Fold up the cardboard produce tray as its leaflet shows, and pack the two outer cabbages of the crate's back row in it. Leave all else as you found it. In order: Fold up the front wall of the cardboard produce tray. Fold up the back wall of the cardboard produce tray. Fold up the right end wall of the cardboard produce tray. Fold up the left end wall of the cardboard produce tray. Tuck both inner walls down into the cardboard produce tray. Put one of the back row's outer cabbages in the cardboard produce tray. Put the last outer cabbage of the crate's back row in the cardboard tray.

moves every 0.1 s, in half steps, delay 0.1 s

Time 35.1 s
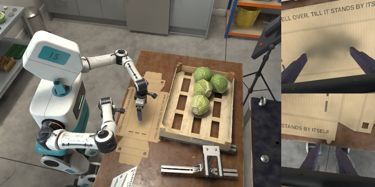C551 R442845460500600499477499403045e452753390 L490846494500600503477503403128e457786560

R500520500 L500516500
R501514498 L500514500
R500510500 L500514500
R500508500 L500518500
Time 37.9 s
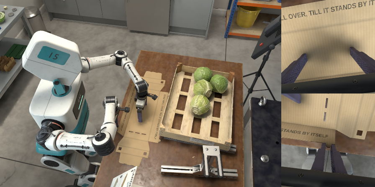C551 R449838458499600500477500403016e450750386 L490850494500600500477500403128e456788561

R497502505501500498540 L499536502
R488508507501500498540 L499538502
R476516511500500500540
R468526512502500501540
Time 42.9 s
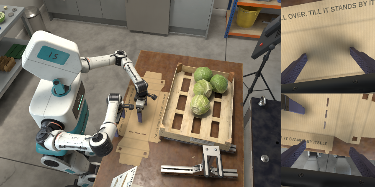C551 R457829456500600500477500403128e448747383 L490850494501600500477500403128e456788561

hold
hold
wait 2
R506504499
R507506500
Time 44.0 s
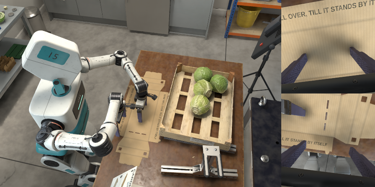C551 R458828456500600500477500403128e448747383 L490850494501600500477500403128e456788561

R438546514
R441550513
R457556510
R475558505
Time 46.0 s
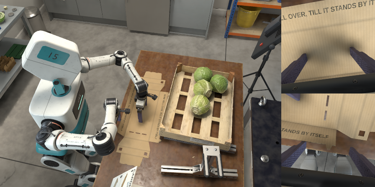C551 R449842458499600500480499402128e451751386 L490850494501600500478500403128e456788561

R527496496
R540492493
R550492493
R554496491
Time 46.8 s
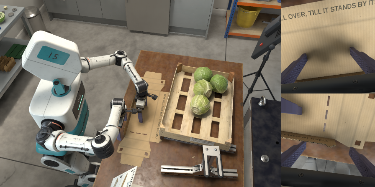C551 R461838455499600501480501402128e450752383 L491850494502600500478500402128e456788561

R542524492
R538528489
R534534489
R527536492
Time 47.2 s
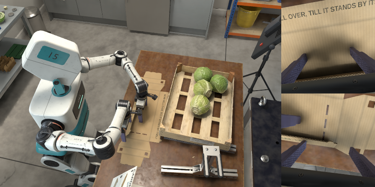C551 R467842454499600501480501402128e451755383 L491850494502600500478500402128e456788561

R519534493
R513534494
R508530496e505508511
R505526496e504502512
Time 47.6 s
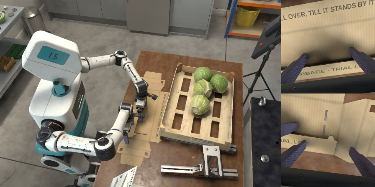C551 R470847454500600502479502402128e451758383 L491850494502600500478500402128e456788561

R502520497
hold
hold
hold
hold
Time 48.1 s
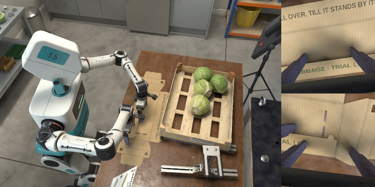C551 R471849454501600502478502402128e451758384 L491850494502600500478500402128e456788561

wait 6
R501508496
R495488497
R486464500
R463452504
R446452509
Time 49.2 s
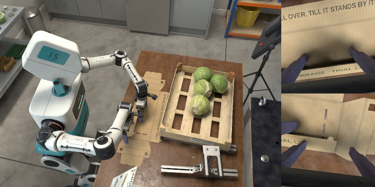C551 R468844454501600501478501402128e451756383 L491850494502600500478500402128e456788561

R441456513
R448458513
R479458506
R511456498
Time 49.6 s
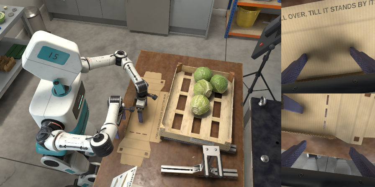C551 R456833456501600500478500402128e449749384 L491850494502600500478500402128e456788561

R517472497
hold
hold
hold
R531502494500500500460 L492524504503500502500
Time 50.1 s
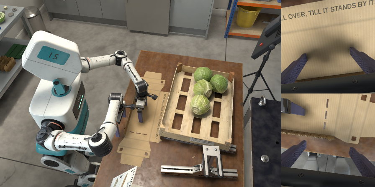C551 R458828456500600500478500402128e448746383 L491850494502600500478500402128e456788561

R558502488499500497460e500500500 L491514503502498504500
R570502484499500497460 L486510503
R570500484498498496500 L481510504502498501500
R572500483499498494460 L477510506
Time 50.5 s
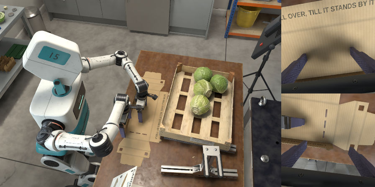C551 R470828453501600500478500402102e448748383 L490850494501600500479500402128e455788561

R572502483499500494460 L470510509
R572504483499500494472 L463512509
R570506484499498494500 L462510511
R569514486499498494500 L460510509
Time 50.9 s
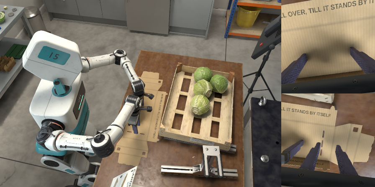C551 R484828450504600499479500402045e449750384 L485850495501600500480500402128e454789564

R568522485499500494500 L463510509
R562534486 L468510508e493500510
R553540489 L476510508e494498508
R542538492499500497500 L482510505e497500505
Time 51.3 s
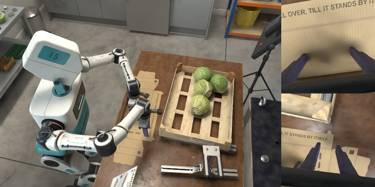C551 R498833447507600499479500402045e452755387 L478850496501600500480500402128e452789567

R531532494 L488510504
R517518497499500497500 L491510503
R506506499
hold
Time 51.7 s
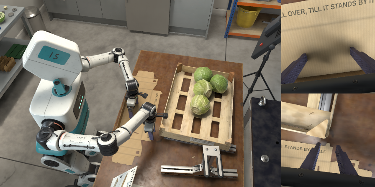C551 R505840446508600498479500402045e453759390 L476850497501600500480500402128e451788568

hold
hold
L493510503
R500500500
R497498501
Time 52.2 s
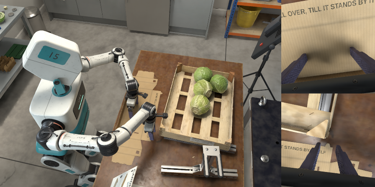C551 R505839446508600498479500402045e453759389 L476850497501600500479500402128e451788568

hold
hold
hold
R506516499501500496500 L497514501503500502500
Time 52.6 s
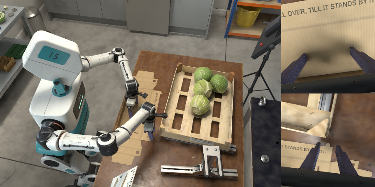C551 R505839446508600498479500402045e453759389 L476850497501600500479500402128e451788568

R510528499500500493500 L500518500506500502500
R507532500 L500522500
R502530501498498499500 L500526500
R502526501 L500532500
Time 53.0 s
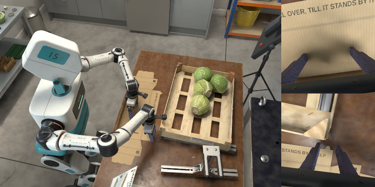C551 R506844445512599498479500402045e453761389 L476850497500600500479500402127e451788568

R503522499500500500500 L500536500
R503518499
R503514499
R503512499
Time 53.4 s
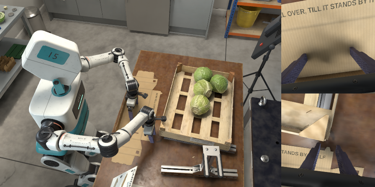C551 R506848445512599498480500402045e454763389 L476850497500600500479500402127e451788568

R503512499
R499512502
R496512502
R497508501
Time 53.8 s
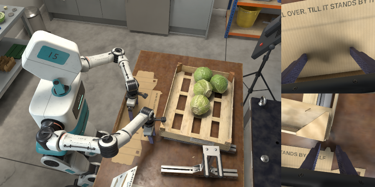C551 R505850446512599498480500402045e454764389 L476850497500600500479500402127e451788568

hold
hold
R497504501499500502460
R497504501499500502460
R499504502501498503460
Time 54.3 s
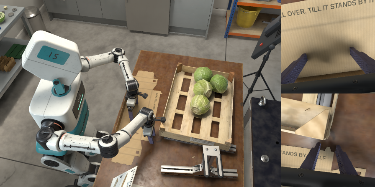C551 R505850446513599498479500402045e454764389 L476850497500600500479500402127e451788568

R497506501501498503461
R503504495497500501500 L504504501500500500500
hold
hold
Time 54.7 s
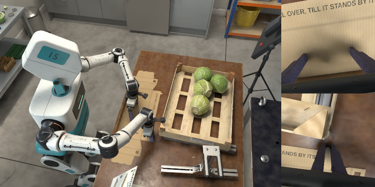C551 R505851445513599497479500402016e453764389 L476850497500600500479499402128e451788568

L500504500
hold
hold
R501500498 L500504500502500501500
R499496497501500503500 L499508502504498501500
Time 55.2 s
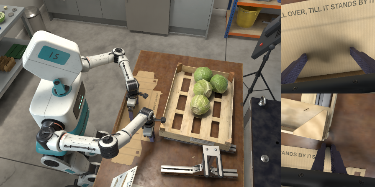C551 R505851445513599497479500402015e453764389 L476850497500600500479500402128e452788568

R498486499 L499512502
R497474501 L499518502
R493466503 L501522503
R488462504 L501524503
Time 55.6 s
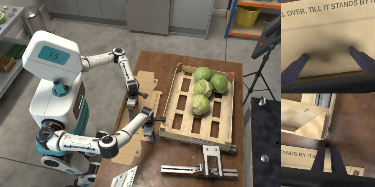C551 R505848445512599497479500402016e453763388 L476850497500600500479500402128e452788567

R482460505 L501528503
R478462507 L501530503
R476466508
R474472507501500503540
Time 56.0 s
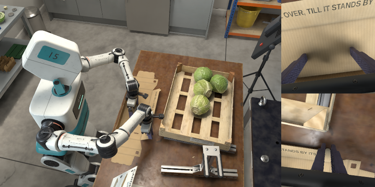C551 R502841445513599497479500402016e452758387 L476850497500600500479500402128e452789567

R485484504501498503540
R502496501501498503540
R517510497501500503540
R529522496501500503540
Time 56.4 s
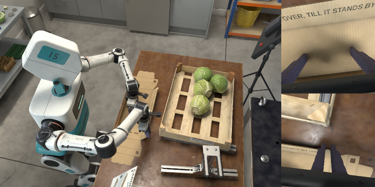C551 R499838446513599497480500402024e452757385 L476850497500600500479500402128e452789567

R534534496501500503540
R533538498499500502540
R523538498500500500540
R510538499500500500540
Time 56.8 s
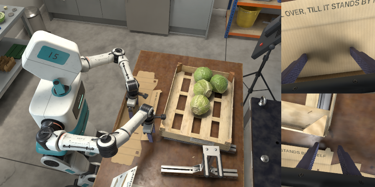C551 R506844445511599497479500402056e453761389 L476850497500600500479500402128e452789567

R504526501500500500540
R502512501500500500538
hold
hold
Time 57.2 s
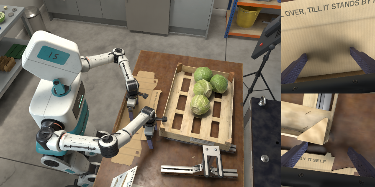C551 R506849445512599497479500402128e454764390 L476850497500600500479500402128e452789567

hold
hold
R503502499
hold
R506504499
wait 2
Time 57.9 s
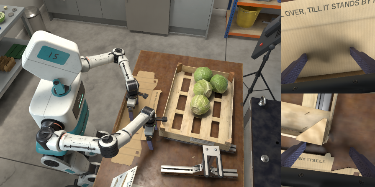C551 R507849445512599497479500402128e454764390 L476850497500600500479500402128e452789567

R503502499
hold
R503502499501500503500
R497504498501500506500
R489504498502502511500
R489502498503502514500
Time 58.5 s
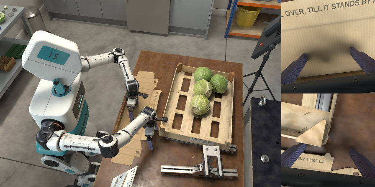C551 R506849445510599498479500402128e454765390 L476850497500600500479500402128e452789567

R492502502504502512500
R493496503502500508500
R493486503501500506500
R488480504499500504500
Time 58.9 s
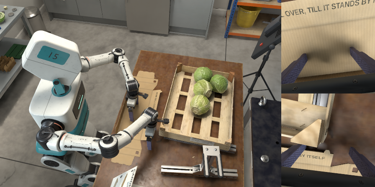C551 R504848444502600500478500402128e454766390 L476850497500600500479500402128e452789567

R482480505
R478482507
R473484508
R467486509
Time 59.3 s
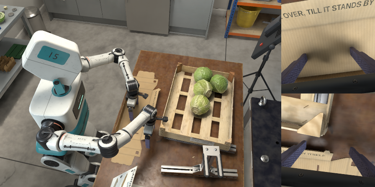C551 R501843445501600499477499403128e453763389 L476850496500600500479500402128e452789567

R462488511
R458494513
R455500513e496486492
R452502514
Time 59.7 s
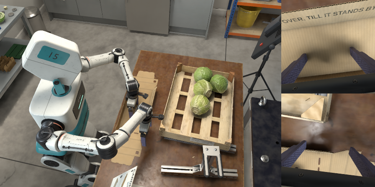C551 R496839446502600500475500403128e452760386 L476850496500600500479500402128e452789567

R453502512
R459508511
R461516512
R462526511
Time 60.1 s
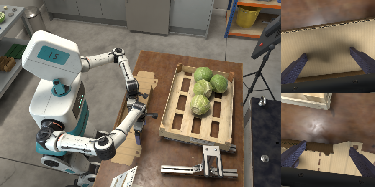C551 R488838448502600500476500403128e451757383 L476850496500600500479500402128e452789567

R464530507
R469534506
R475538505
R481540504
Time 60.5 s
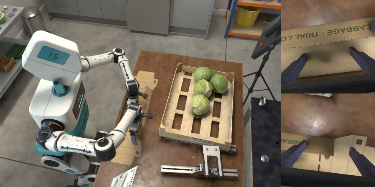C551 R482843450502600500476501403128e451758383 L476850496500600500479500402128e452789567

R487538501
R493532500
R498528499
R498522499
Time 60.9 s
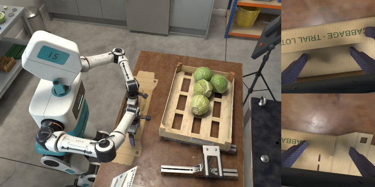C551 R479848450501600501477501403128e452761383 L476850496500600500479500402128e452789567

hold
hold
hold
hold
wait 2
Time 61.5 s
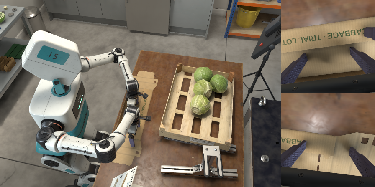C551 R479849450501600502478502403128e452762382 L476850496500600500479500402128e452789567

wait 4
R501512498
R505494496
R512470496
R533456491
R554454488
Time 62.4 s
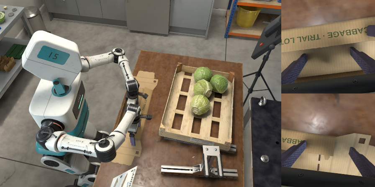C551 R481844450500600501478501402128e451760383 L476850496500600500479500402128e452789567

R565456486
R559460487
R529458493
R492454502
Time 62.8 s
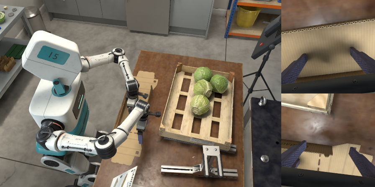C551 R492833447499600500478500402128e451756385 L476850496500600500479500402128e452789567

R482468505e492472494
hold
hold
R503504499
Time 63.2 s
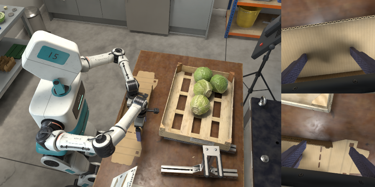C551 R489828448500600500478500402128e450753385 L476850496500600500479500402128e452789567

R503502499500500500460
R496502492500500500460 L499520502506500499500
R487504487500500500460 L499508502506502499500
R478504478 L500490500
R471500471502500501465 L499468502504500501460
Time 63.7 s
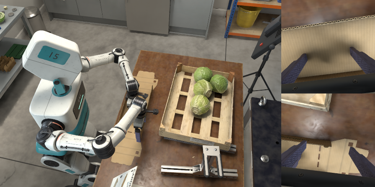C551 R488829446500600500478500402117e450752382 L476850496500600500479500402128e452789567

R466500468 L510450521503500499460
R465502467 L523448549503500499460
R465506467499500502500 L528464577500500500500
R464508464 L524484593
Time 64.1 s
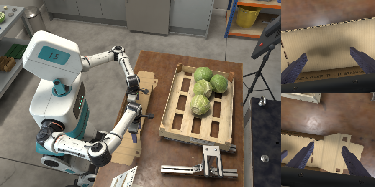C551 R480829439500600501478501402082e445752371 L479840504501600502479502402122e449783573

R466508465 L523496602499500502471
R467510463 L523500602
R467512463 L523502602500500500500e448484549
R468514464 L523502602e448482545
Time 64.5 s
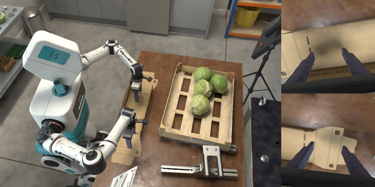C551 R473830432500600500478500402082e441752364 L484839523500600501478501402082e440782583

R468516464 L525500603
R470516463 L525500603500500500500
R471518464e473502468 L523500602
R471520464 L523502602
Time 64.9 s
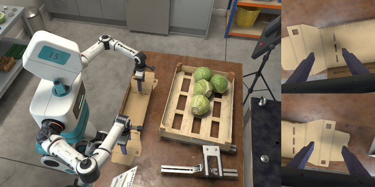C551 R466833423500600500478500402082e435754356 L489839546499600500478500402082e430779591

R474524466500500500500 L523506602498500499500
R478530471503500499500 L523512599496500499500
R487530479506500499500 L520516593496500499500
R494528487506500499500 L519520583497500501500
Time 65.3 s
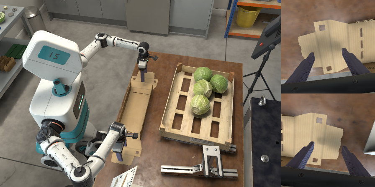C551 R460839416501600502478502402082e428757347 L494840571499600497478497402082e423778595

R498520492 L513514552497498501500
L505506518
hold
hold
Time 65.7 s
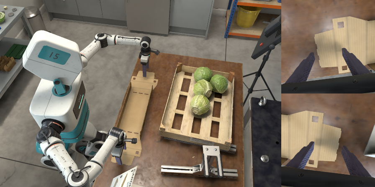C551 R460843414501600504478504402082e427759346 L496843580499600495479494402082e423778595

hold
hold
R499500502
R497500501 L501500498
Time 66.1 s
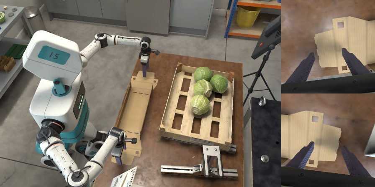C551 R460843414501600504478504403082e427759346 L496843580499600495479495402082e423778595

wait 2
R500500500
hold
R500506500 L500508500
R500524500 L498526499
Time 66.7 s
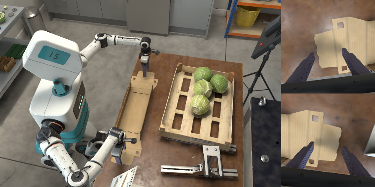C551 R460843414501600504478504402082e427759346 L496843580499600495479495402082e423778595

R497538501 L498538499
R500532500 L500532500
R500522500 L500522500
R501516503503500499500 L498516496497500501500
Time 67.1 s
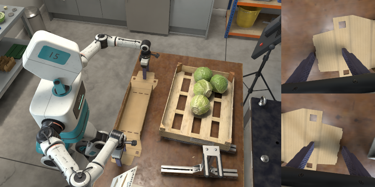C551 R460849414501600504478504403082e428761346 L496849580499600495479495402082e423780594

R502512508 L498510492
R504506512503500499500 L497508486
R505504518 L496508478
R506504523 L495506475496502502500
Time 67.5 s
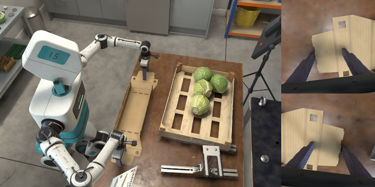C551 R460851415501600504478504403083e429762347 L496850579499600496479496402083e423780594

R504502522500500500500 L496504478499502502500
R506496523494500501500 L495500475506502499500
R506490523489500502500e537480542 L496494473511502498500
R505486525489500502500 L496490473510502499500
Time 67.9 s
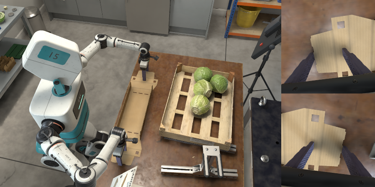C551 R460850416499600496478496403084e433762351 L496850578501600503480504402084e422780595

R507482526494500501500 L496484471506502499500
R507476526501500498500 L495480468
R507472529 L495478468
R506474531 L495482468
